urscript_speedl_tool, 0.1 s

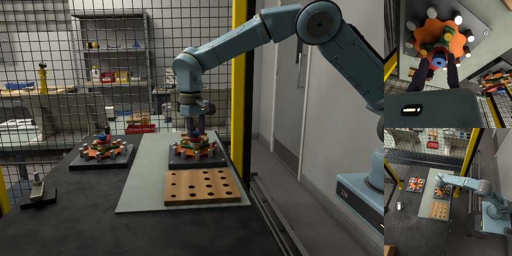R -7 234 785, 0 100 0, -70 0 -72, 38. Base. Camera 318, -1 27 96, 100 3 0

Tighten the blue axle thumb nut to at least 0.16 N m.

speedl(in_tool([0.023, -0.001, -0.003, 0.00, -0.01, -1.37]), a=5)
rq_move(119)
set_base([0.000, 0.000, 0.00])
